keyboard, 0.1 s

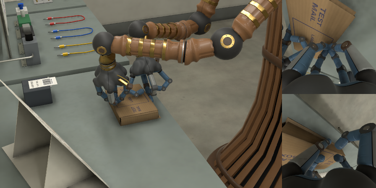R 8 826 1483, 14 94 -31, 26 -34 -90, 16, tips 0 -2 180, 34 0 132, 0 34 132, -33 1 131. L -135 791 1422, 5 96 29, -3 29 -96, 4, tips 0 10 176, 10 -1 177, 0 -14 177, -10 -1 177. Base. Camera 847, -2 47 88, 100 4 0

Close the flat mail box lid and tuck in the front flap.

R> d2 r1 w1 k1 j3 x1 L> x4
